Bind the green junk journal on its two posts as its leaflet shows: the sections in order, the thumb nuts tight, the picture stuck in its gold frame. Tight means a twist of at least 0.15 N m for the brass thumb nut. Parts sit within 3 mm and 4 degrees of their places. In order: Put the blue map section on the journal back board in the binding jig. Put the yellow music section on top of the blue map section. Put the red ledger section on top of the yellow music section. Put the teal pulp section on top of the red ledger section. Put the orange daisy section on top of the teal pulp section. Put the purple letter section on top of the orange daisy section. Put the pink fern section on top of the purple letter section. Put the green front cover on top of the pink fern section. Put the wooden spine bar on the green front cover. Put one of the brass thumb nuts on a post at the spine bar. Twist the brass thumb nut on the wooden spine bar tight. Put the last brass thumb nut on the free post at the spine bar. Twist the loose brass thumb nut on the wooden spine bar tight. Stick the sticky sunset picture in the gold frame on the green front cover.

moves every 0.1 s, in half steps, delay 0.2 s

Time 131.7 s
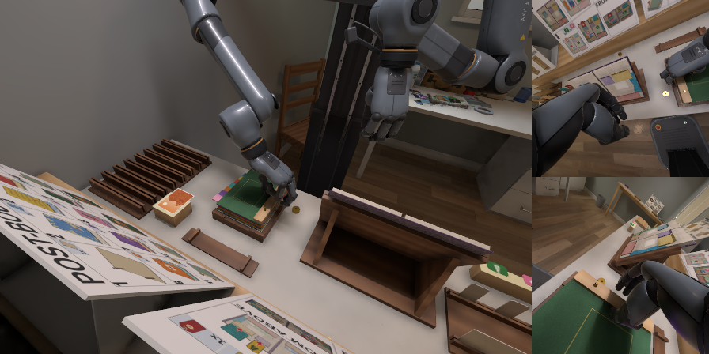C540 R513612363501600501589499455037t517522623i526575625m506575625r487541562e455508431 L560562370509590544500456590010t517467624i525440624m506439625r486439621e638533398

Rt500492501r500500502
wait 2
R496506505t499495501
R496502505
R498492504t499497501
R495480503502502499500
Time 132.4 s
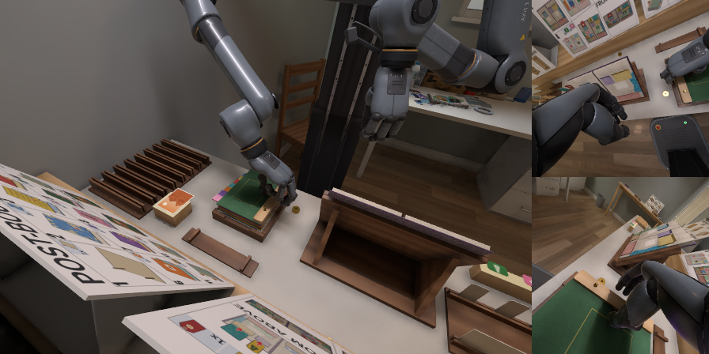C540 R513611363501600501589499455044t517515624i526575625m506575624r487540566e455507431 L560562370509590544500456590010t517467624i525440624m506439625r486439621e638533398

R488466507500504500500t500504500
R476458518500506500500t501506499
R456460532499508498500e465458538
R439466543500512500500e462450549
R424474552500514500500t500501500
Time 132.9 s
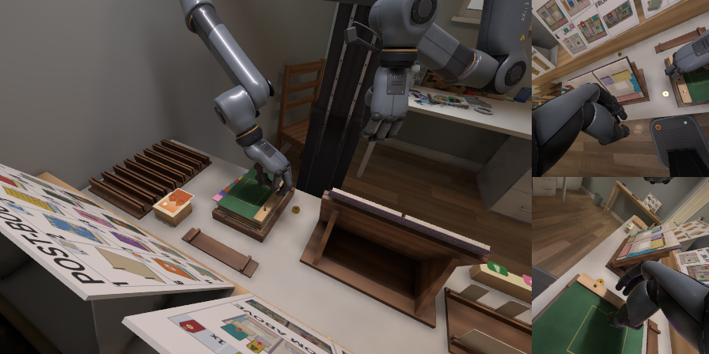C540 R509604366501600501588499452042t517517624i526575625m506575624r487540566e451503436 L560562369509590544500456590010t517467624i525440624m506439625r486439621e638533398

R414478558500516500500
R409480562500516500500
R411480561498518501500
R413482561501518502500
R415482560501516502500
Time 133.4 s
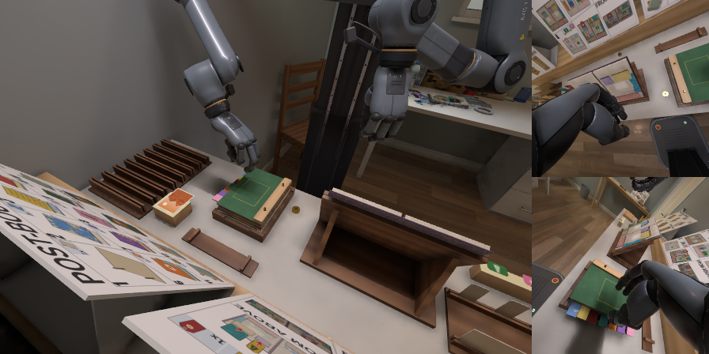C540 R486597381501600500580499440040t517519624i526575625m506575624r487540566e442488451 L560562370509590544500456590010t517467624i525440624m506439625r486439621e638533398

R424482552500514500500
R437486546500512500500
R453490534500510500500
R469494522
R485496510503502501500
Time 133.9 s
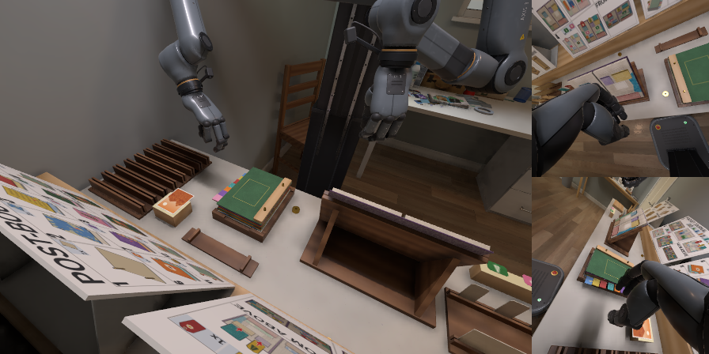C540 R466592396500600499571499429040t517519624i526575625m506575624r487540566e440475465 L560562370509590544500456590010t517467624i525440624m506439625r486439621e638533398

hold
R499500498500500500500
hold
hold
B500500501
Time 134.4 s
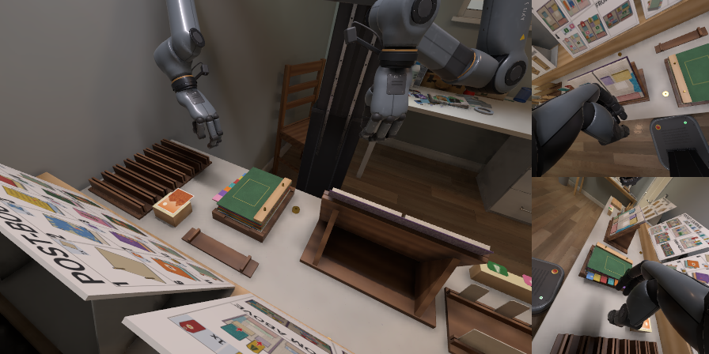C540 R463592398500600500569500428040t517519624i526575625m506575624r487540566e440473467 L560562370509590544500456590010t517467624i525440624m506439625r486439621e638533398

B503500508
B508500522
B513500539
L500502493 B518501552
B522501562
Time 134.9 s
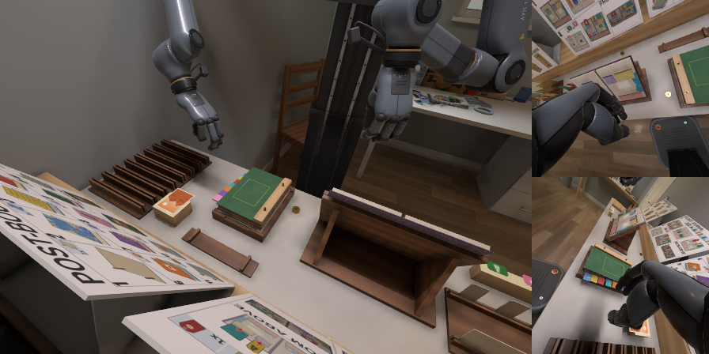C540 R464591392500600499572499431040t517519624i526575625m506575624r487540566e439473462 L562561368508590544497457590010t517467624i525440624m506439625r486439621e639533398

R502500495 B524502568
R503500497 L504500498 B525502572
B526502572
B525502567
B522501561
